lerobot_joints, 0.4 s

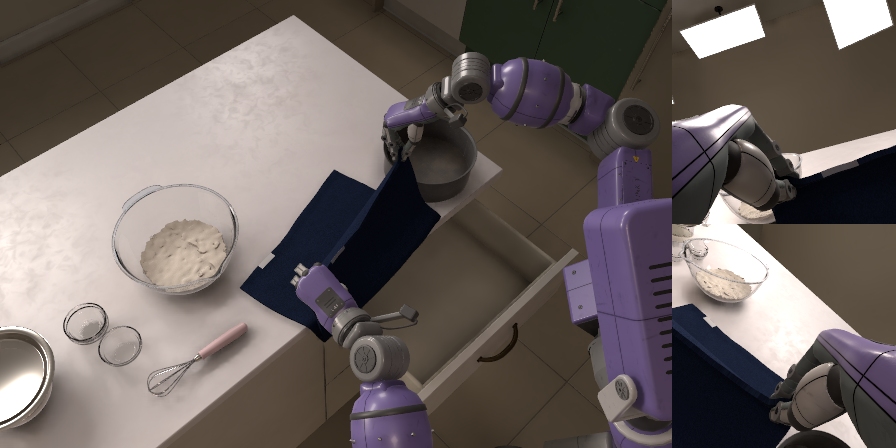R joints 74 108 -33 95 105 -64 12, 426 -533 1083, 3 14 -99, 97 -25 -1, 0, tips 15 40 125, 22 51 126, 4 50 125, -12 47 122. L joints 107 6 -70 90 -149 40 -117, 573 -246 1085, 26 -65 -71, -67 41 -62, 0, tips 13 -39 124, 22 -50 126, 3 -52 127, -11 -44 120. Torso joints 375. Camera 510 310 2047, 3 -57 -82, -100 -5 0
{"right_j1.pos": 74.2, "right_j2.pos": 107.8, "right_j3.pos": -32.6, "right_j4.pos": 94.5, "right_j5.pos": 104.9, "right_j6.pos": -63.9, "right_j7.pos": 11.8, "right_grip.pos": 0, "right_thumb_x.pos": 15.1, "right_thumb_y.pos": 39.5, "right_thumb_z.pos": 124.9, "right_index_x.pos": 21.5, "right_index_y.pos": 51.2, "right_index_z.pos": 125.9, "right_middle_x.pos": 3.6, "right_middle_y.pos": 50.1, "right_middle_z.pos": 125.1, "right_ring_x.pos": -12.2, "right_ring_y.pos": 47.2, "right_ring_z.pos": 121.8, "left_j1.pos": 106.9, "left_j2.pos": 6.1, "left_j3.pos": -70.1, "left_j4.pos": 89.9, "left_j5.pos": -149.3, "left_j6.pos": 40.2, "left_j7.pos": -117.2, "left_grip.pos": 0, "left_thumb_x.pos": 12.7, "left_thumb_y.pos": -39.1, "left_thumb_z.pos": 124.2, "left_index_x.pos": 22.1, "left_index_y.pos": -50.1, "left_index_z.pos": 125.6, "left_middle_x.pos": 3.3, "left_middle_y.pos": -51.7, "left_middle_z.pos": 126.9, "left_ring_x.pos": -11.4, "left_ring_y.pos": -43.5, "left_ring_z.pos": 120.4, "t1.pos": 374.7}

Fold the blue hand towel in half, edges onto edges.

{"right_j1.pos": 66.6, "right_j2.pos": 94.9, "right_j3.pos": -18.5, "right_j4.pos": 84.5, "right_j5.pos": 94.6, "right_j6.pos": -72.0, "right_j7.pos": 10.2, "right_grip.pos": 0, "right_thumb_x.pos": 18.0, "right_thumb_y.pos": 67.5, "right_thumb_z.pos": 111.7, "right_index_x.pos": 19.1, "right_index_y.pos": 32.9, "right_index_z.pos": 117.7, "right_middle_x.pos": 4.5, "right_middle_y.pos": 43.7, "right_middle_z.pos": 121.5, "right_ring_x.pos": -12.2, "right_ring_y.pos": 47.8, "right_ring_z.pos": 121.7, "left_j1.pos": 107.6, "left_j2.pos": 0.3, "left_j3.pos": -72.7, "left_j4.pos": 75.3, "left_j5.pos": -149.1, "left_j6.pos": 31.4, "left_j7.pos": -121.4, "left_grip.pos": 0, "left_thumb_x.pos": 18.2, "left_thumb_y.pos": -65.6, "left_thumb_z.pos": 112.3, "left_index_x.pos": 18.8, "left_index_y.pos": -33.3, "left_index_z.pos": 117.8, "left_middle_x.pos": 4.8, "left_middle_y.pos": -40.0, "left_middle_z.pos": 120.8, "left_ring_x.pos": -11.4, "left_ring_y.pos": -43.4, "left_ring_z.pos": 120.3, "t1.pos": 374.7}
